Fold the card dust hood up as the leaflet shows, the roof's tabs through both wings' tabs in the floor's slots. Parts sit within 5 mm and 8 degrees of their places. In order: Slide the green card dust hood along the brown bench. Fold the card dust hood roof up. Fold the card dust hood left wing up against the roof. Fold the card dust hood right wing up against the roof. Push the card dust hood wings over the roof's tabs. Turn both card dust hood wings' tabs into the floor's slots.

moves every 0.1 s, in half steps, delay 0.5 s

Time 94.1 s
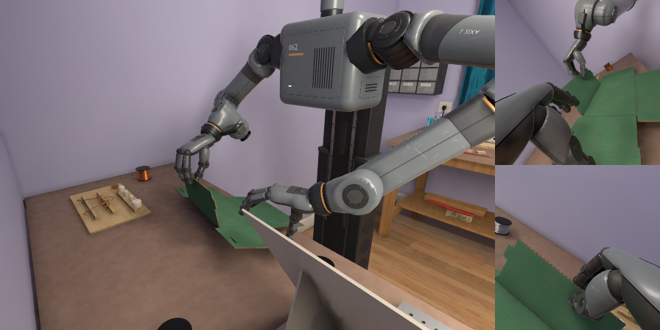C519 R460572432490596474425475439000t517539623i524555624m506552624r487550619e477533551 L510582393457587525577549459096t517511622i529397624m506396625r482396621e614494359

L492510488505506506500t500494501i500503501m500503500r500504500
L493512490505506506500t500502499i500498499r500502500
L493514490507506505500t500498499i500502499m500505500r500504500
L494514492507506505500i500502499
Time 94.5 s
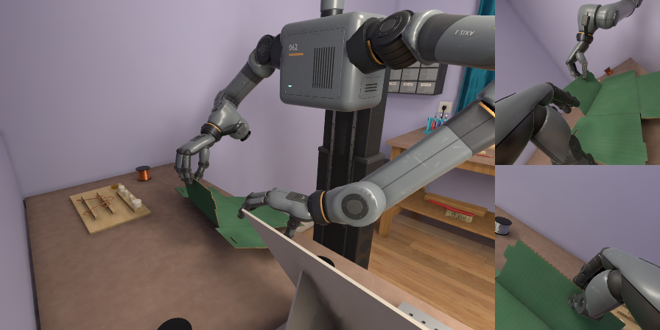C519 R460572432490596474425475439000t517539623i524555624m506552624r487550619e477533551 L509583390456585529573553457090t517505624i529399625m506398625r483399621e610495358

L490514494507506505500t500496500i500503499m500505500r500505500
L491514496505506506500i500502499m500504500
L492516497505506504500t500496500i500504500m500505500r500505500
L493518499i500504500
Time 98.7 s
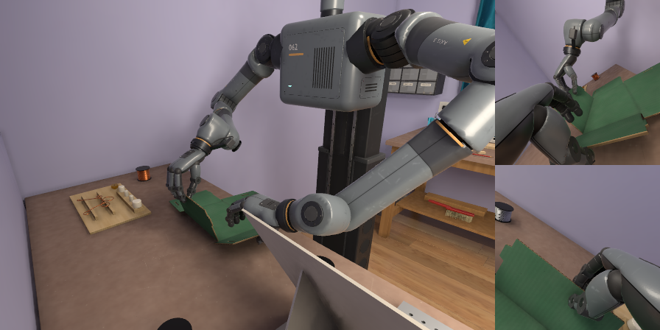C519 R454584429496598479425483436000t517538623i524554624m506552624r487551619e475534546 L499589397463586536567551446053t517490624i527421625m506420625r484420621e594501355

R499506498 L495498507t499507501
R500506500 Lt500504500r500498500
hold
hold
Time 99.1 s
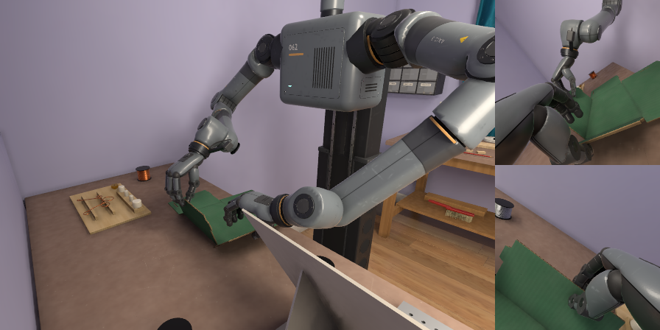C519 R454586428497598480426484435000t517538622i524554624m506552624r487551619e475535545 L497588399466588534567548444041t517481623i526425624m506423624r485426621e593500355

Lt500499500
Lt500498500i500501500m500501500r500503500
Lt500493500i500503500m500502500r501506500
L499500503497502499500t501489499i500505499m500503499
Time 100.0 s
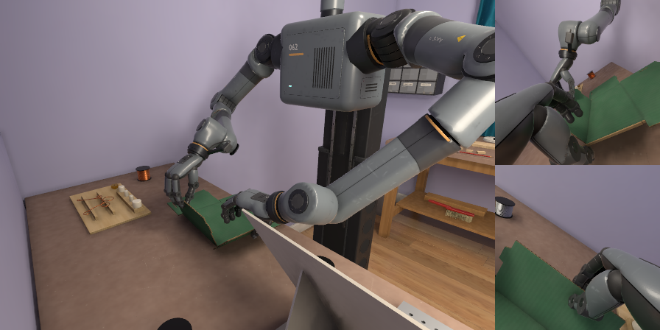C519 R453587428498598480426485434000t517538622i524554624m506552624r487551619e474535544 L496588401467588534567547443049t517488624i526422625m506421625r485423621e591500355

L495496507497508495500t500501500i500501500m500502500r500502500
L496494509499508494500t500494499i500503499m500501499r501506500
L495494507498510492500t501489498i500505499m500502499
L494494510500510491500t501482497i499508499m500503499
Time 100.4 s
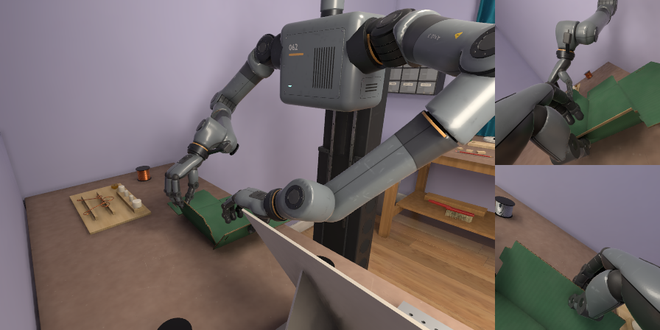C519 R453587428498598480426485434000t517538622i524554624m506552624r487551619e474535544 L496587401470589533567545440031t517475622i526429624m506425624r485427621e589498354

Rt500512496 L493494508500510491500t502480496i499509499m500505499
L494494510502512490500t502478493i499511497m500506498
L493492508502512490500t501489496i500505498m500503499
L495494507503512489500t500498500i500502500m500504500r500504500
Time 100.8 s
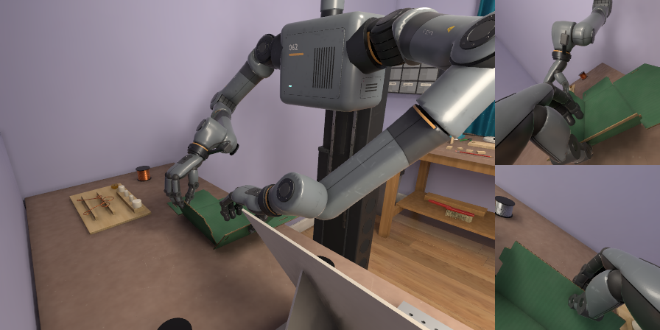C519 R453587428498598481426485434000t517538622i524554624m506552624r487551619e474535544 L495587403474591533565541436040t517483624i526427625m506427625r485427621e585495354

L495496507505512488500t499506503i500498502m500502501r501506500
L495496507505510488500t500499500i500502500m500503500
L494496505505510488500t500499500i500501500m500501500
L496498505505510488500t500500501i500501500m500502500r500503500
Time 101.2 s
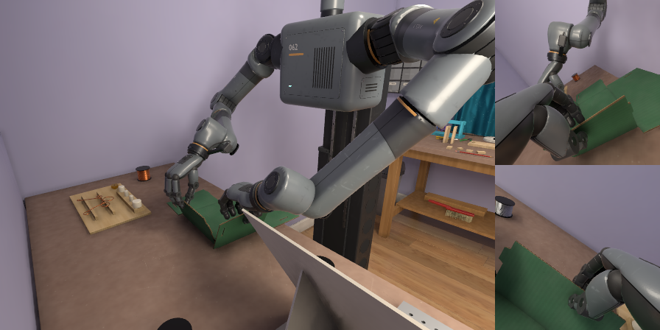C519 R453587428498598481426485434000t517538622i524554624m506552624r487551619e474535544 L494585405484592535562537431011t518462620i525438623m506432623r486432621e577491354

L495498503506510490500
L496500502507508492500t500496499i500502500m500502500
L499502498507506492500t500499499i500501500m500500501
L501502497505506493500t500498499i500501500m500501500r500502500
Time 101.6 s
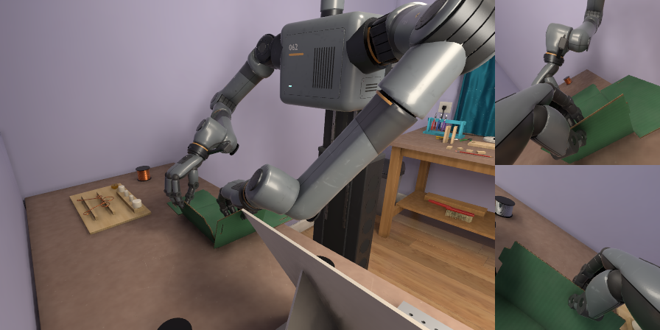C519 R453587428498598481426485434000t517538622i524554624m506552624r487551619e474535544 L494584407494592539559534427008t518462621i525439623m506435623r486437621e569488355

L500502500505506493500t499509503i500496502m500500501r500497500
Lt499510504
Lt499510503
hold
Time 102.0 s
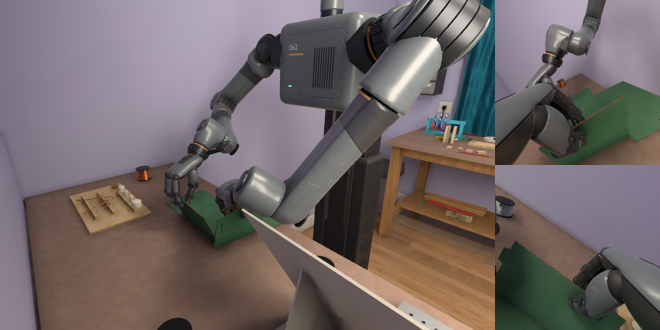C519 R453587428498598481426485434000t517538622i524554624m506552624r487551619e474535544 L493584407504590543556533424007t518462621i525441623m506437623r486440621e563488357

Lt500502500i500499500
Lt501500500
Lt501497500i500502500m500501500r500502500
Lt501496499i499506500m500505500r500505500
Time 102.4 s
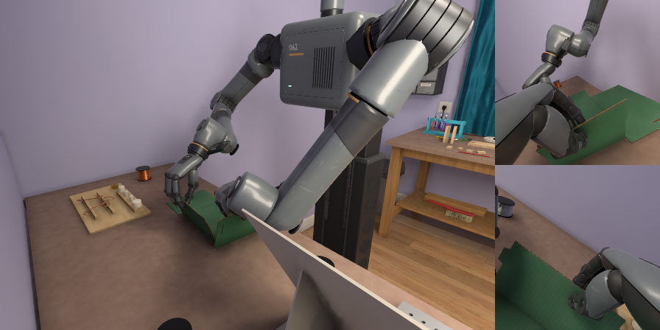C519 R453587428498598481426485434000t517538622i524554624m506552624r487551619e474535544 L493584407510588546555534423014t517468623i525439625m506437624r486438621e559489358

Lt500495499r500505500
Li499506500m500505500r500505500
Li499506500m500505500r500505500
Li499506500m500505500r500505500
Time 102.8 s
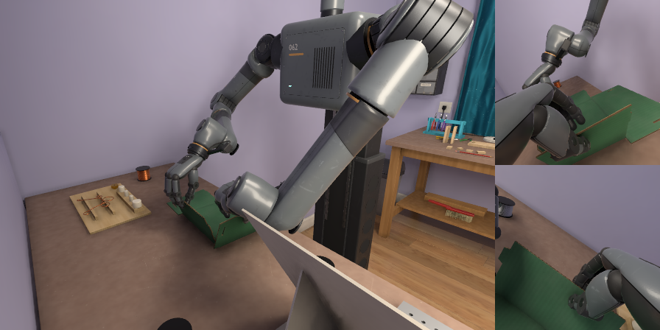C519 R453587428498598481426485434000t517538622i524554624m506552624r487551619e474535544 L493584407510588546555534423020t516474624i525437625m506437624r486437621e559489358

Rt501512496i499488495 Lm500505500r500505500
Lt501494498i500503498m500500499r501506500
Lt502485496i499507496m500501498
Lt503477492i499510494m500503497
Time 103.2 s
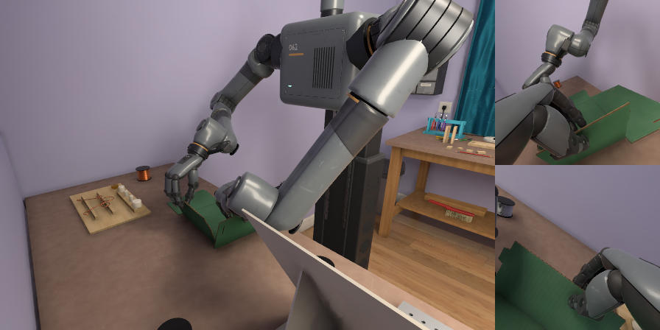C519 R453587428498598481426485434000t517538622i524554624m506552624r487551619e474535544 L493584407510588546555534423011t516471624i524444625m506443625r487443621e559489358

Lt503476491i499512495m500505498
Li499513494r500506497
Li499514494
Lt503478491i499515493m500504498
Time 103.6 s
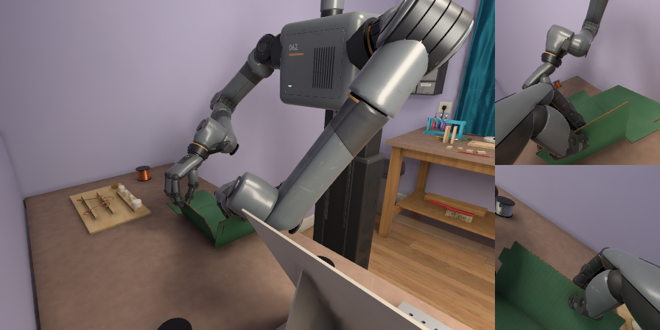C519 R453587428498598481426485434000t517538623i524554624m506552624r487551619e474535544 L493584407510588546555534423005t517470624i524449625m506447624r487448621e559489358

hold
hold
R501502502
L498500501497500499500
R502502504498502501500
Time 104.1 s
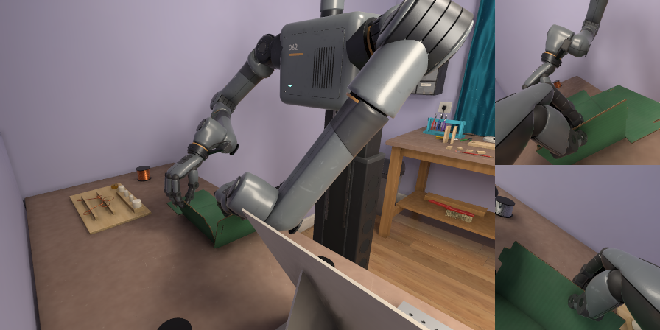C519 R453587428498598481426485434000t517538623i524554624m506552624r487551619e474535544 L493584407510588546555534423000t517464623i524451624m506450622r487451621e559489358

R505500504 L499500503496498497500
R505500504 L499500503496498497500
R505500504499502503500 L497502504496500497500
R505500504497502504500 L496502502496500497500
R506500504 L497500504496498497500
R506500504 L496500505494498496500
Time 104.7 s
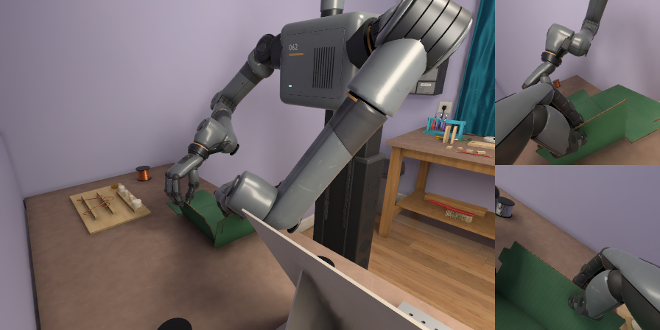C519 R453587428497598480426485435000t517538622i524554624m506552624r487551619e475535544 L493584407510589545555533423000t517465623i524451624m506450622r487451621e559488358

R506500504498502501500
R507502505496502502500 L496502502496500497500
R507502505 L497502504495500496500
R507502505499502503500 L496502505494500496500
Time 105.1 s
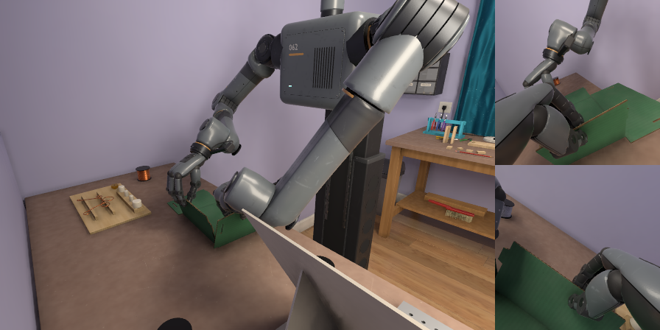C519 R454586429496598479425483436000t517538623i524554624m506552624r487551619e476535545 L493584408512590543556530423000t517465623i524451624m506450622r487451621e558487358

R506502504499502503500 L496502505495498498500
R506502504498502501500 L497502504496498497500
R506502504498502501500 L499502503496498497500e499502498
R506502504 L498502501496500497500e502504499
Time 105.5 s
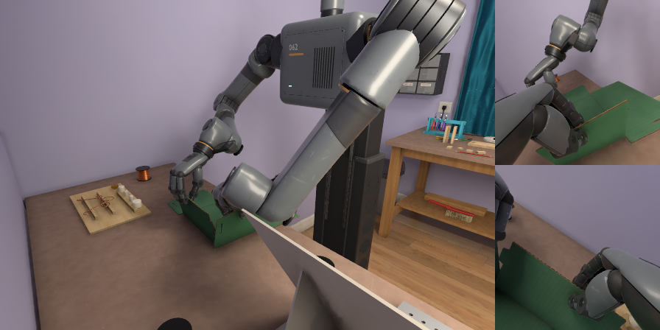C519 R456586430495597478425481436000t517538623i524554624m506552624r487551619e477536547 L492584408514591540557526422000t517465623i524451624m506450622r487450621e557486359

R506502504498502501500 L498502501496500497500
R506502504 L498500501496500497500
R504502503498500501500 L499500503
L499500503499498498500
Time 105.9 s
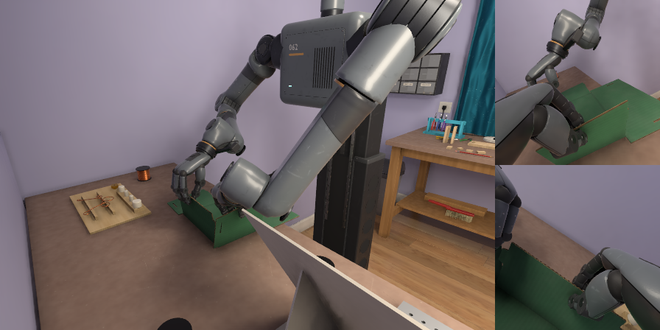C519 R457586431493597477425480437000t517538623i524553624m506552624r487551619e478536548 L492584409515592537558522421000t517465623i524451624m506450622r487450621e556484359

hold
hold
R503502501
R504500503 L498500501
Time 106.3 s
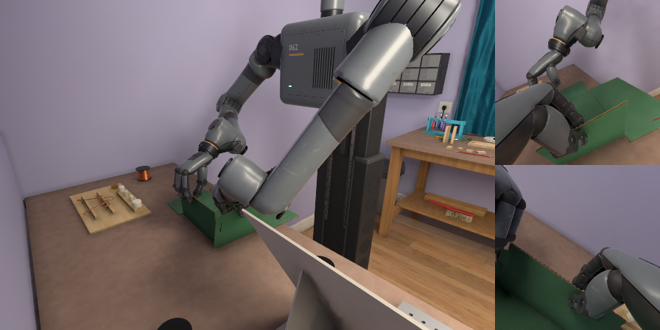C519 R458586432492597476425479438000t517538623i524553624m506552624r487551619e480537549 L492584409517592535558519421000t517465623i524451624m506450622r487450621e555484359

R502500504 L497500504
R502502504
L497500504
R504502503
hold
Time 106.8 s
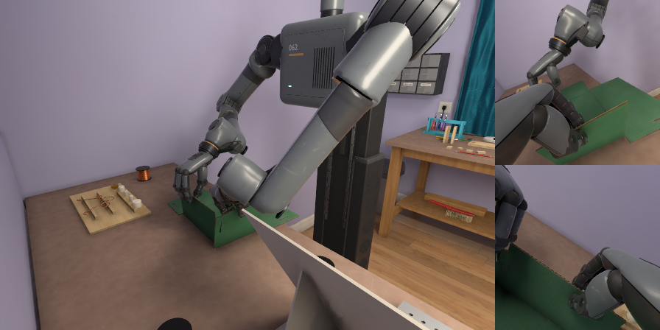C519 R458586432492597476425478438000t517538623i524553624m506552624r487551619e480537549 L492584410518592535558519421000t517465623i524451624m506450622r487450621e555484359

hold
hold
hold
R499500503
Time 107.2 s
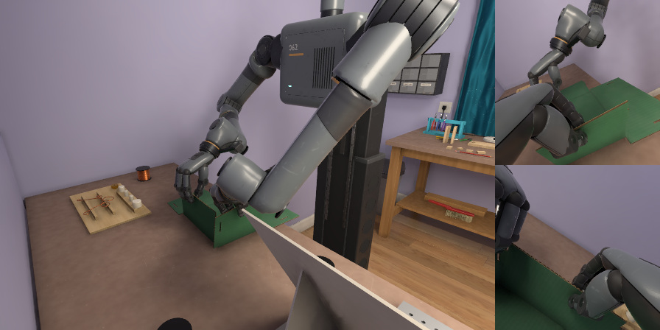C519 R459586433492597476425478438000t517538623i524553624m506552624r487551619e480537550 L491584410518592535558519421000t517465623i524451624m506450622r487450621e555484360

R500500500 L498500501
L497500504
L496500505
hold
L496500502
L496500502
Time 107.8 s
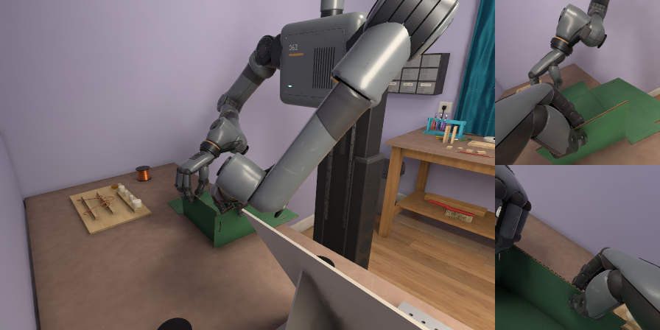C519 R459586433492597476425478438000t517538623i524553624m506552624r487551619e480537550 L491584410518592535558519421000t517465623i524451624m506450622r487450621e555484360

L496500505
hold
L499502503
hold
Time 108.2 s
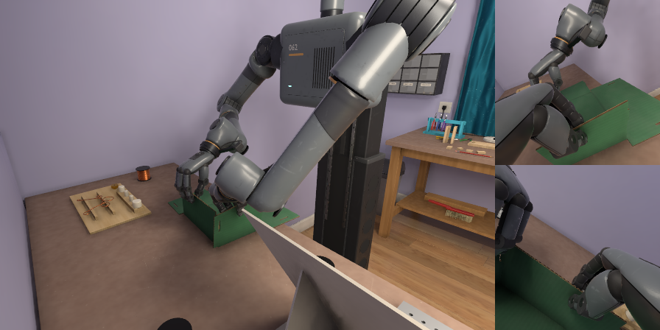C519 R459586433492597476425478438000t517538623i524553624m506552624r487551619e480537550 L491583411518592535558519421000t517465623i524451624m506450622r487450621e554484360

hold
L497502504497500499500
L496500506495500498500
L495500507494500496500
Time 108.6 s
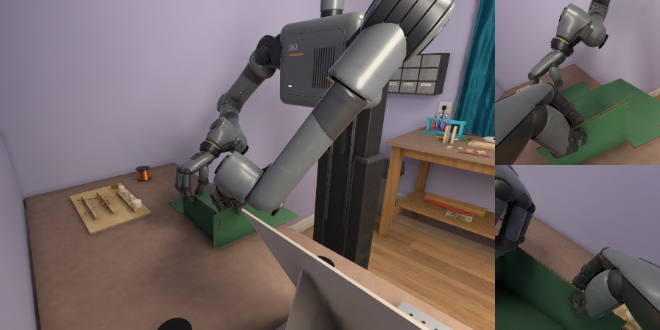C519 R459586433492597476425478438000t517538623i524553624m506552624r487551619e480537550 L490583411518592535558519421000t517465623i524451624m506450622r487450621e554484360

L495500507494502496500
Rt502513496i499491496 L496500505494502496500
L496500505494500496500
L496500506494500496500
L496502509494500496500
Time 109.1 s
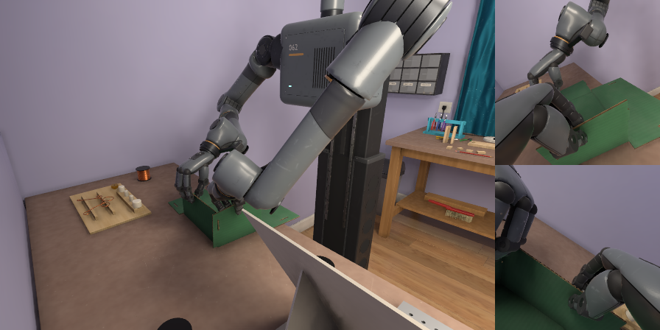C519 R459586433492597476425478438000t517538623i524553624m506552624r487551619e480537550 L490583412518593533559517421000t517465623i524451624m506450622r487450621e553483360

L495502507495500496500
L496502506495502496500
L496500506494502496500
L495500507494500496500
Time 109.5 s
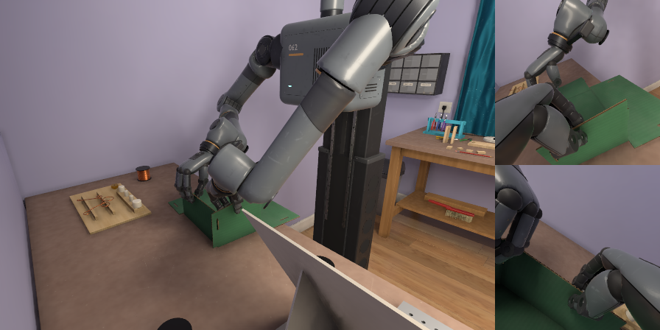C519 R459586433492597476425478438000t517538623i524553624m506552624r487551619e480537550 L489583413521593529558512419000t517465623i524451624m506450622r487451621e550481362

hold
L496500505
hold
hold
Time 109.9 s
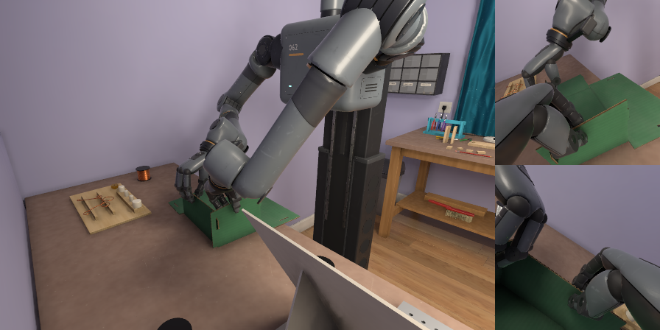C519 R459586433492597476425478438000t517538623i524553624m506552624r487551619e480537550 L488583414525594525558506419000t517465623i524451624m506450622r487451621e547479364

Lt501488496i499507497m500501499r500502499
Lt499500500i500501500m500500501r500500501
Lt500501500i500499500m500499500r500499500
Lt500501500i500498500m500498500r500498500
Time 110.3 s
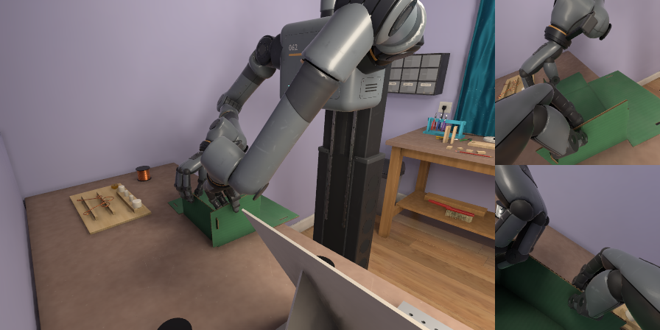C519 R459586433492597476425478438000t517538623i524553624m506552624r487551619e480537550 L488583415527594522558503419000t517465623i524452624m506450622r487451621e545478365

Lt500500499i500497500m500497500r500497499
Lt500501499i500496500m500496500r500496500
Lt500504500i501489501m500491501r499490500
Li501489501m500491502r499489500
Lt500503501i501491501m500492502
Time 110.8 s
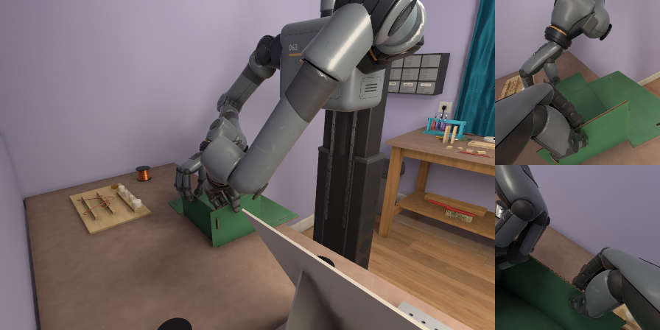C519 R459586433492597476425478438000t517538623i524553624m506552624r487551619e480537550 L488583415527594522558503419001t517468623i524451624m506450623r487451622e545477365

Lr500495500
Lt500499500i500498500
Lt500497500
R497500499 Lt500496500
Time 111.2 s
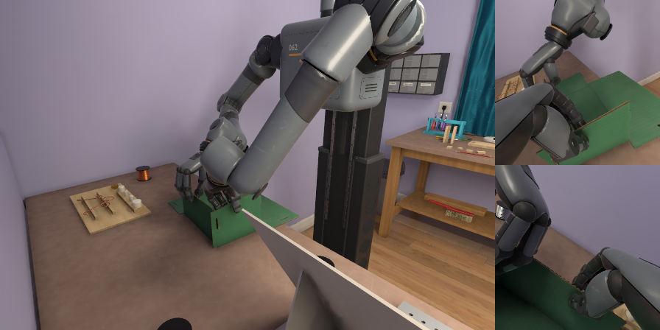C519 R459586433492597476425478438000t517538623i524553624m506552624r487551619e480537550 L487583415526594522558503419009t517471623i524446624m506445622r487446621e545478365

hold
Lt500497500
hold
hold
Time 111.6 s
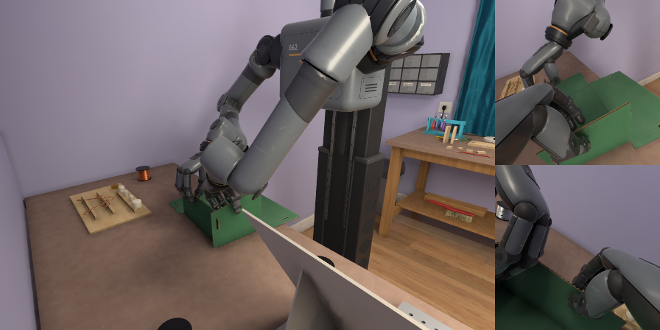C519 R459586433492597476425478438000t517538623i524553624m506551624r487551619e480537550 L487583415526594522558503419020t517474624i525437625m506437624r486437621e545478365

Lt500504499i501494500m500494500r499494500
Lt500505499m500493500
Lt500506499
Lt500503500i500498500
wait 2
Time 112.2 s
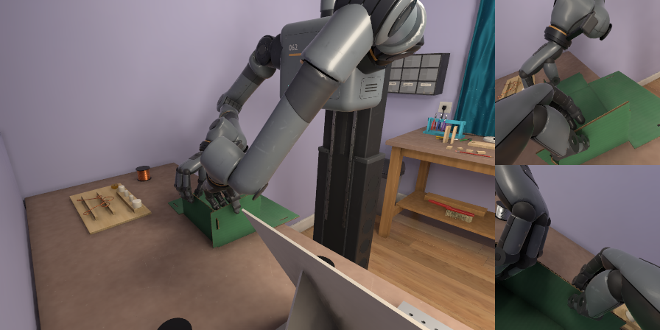C519 R459586433492597476425478438000t517538623i524553624m506551624r487551619e480537550 L487583415526594522558503419018t517471624i525437625m506437624r486436621e545478365

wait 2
L501502497499500498500t500499500r500503500
L504502494t501493499i500504499m500502499r500505500
L504502495497500499500t500498500i500502500m500502500r500502500
L504502495497500499500t500496500i500504500m500504500r500505500
L504502495496500497500t500498501i500503501m500504501r500505500e502502499
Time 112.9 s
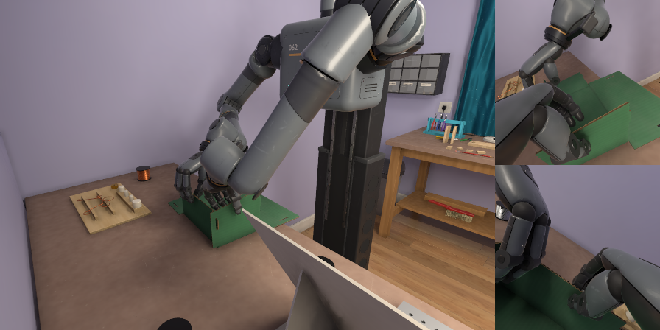C519 R459586433492597476425478438000t517538623i524553624m506551624r487551619e480537550 L487583415526594522558503419030t517477623i526431625m506430624r485430621e545478365

L504502495i500504500m500504500e506506495
Lt500497500i500505500m500505500e506506495
Lt500497500i500502500m500502500r500501500
Lt501490497i500505498m500502499
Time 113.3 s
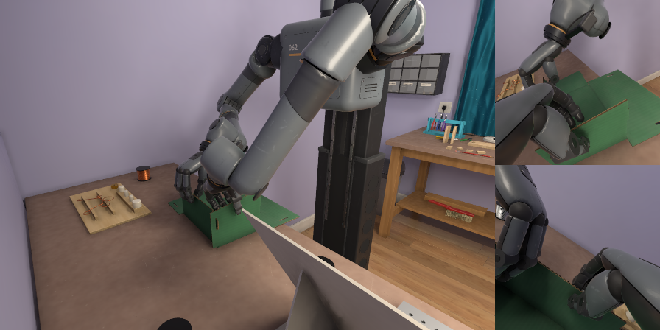C519 R459586433492597476425478438000t517538623i524553624m506551624r487551619e480537550 L488584414527594521558501419024t517473623i525433624m506432624r486434621e545477365

Lt500499500i500502500m500502500r500502500
Lt500497500i500504500m500504500r500505500
Li500502501
Lt500497500i500504500m500505500r500505500
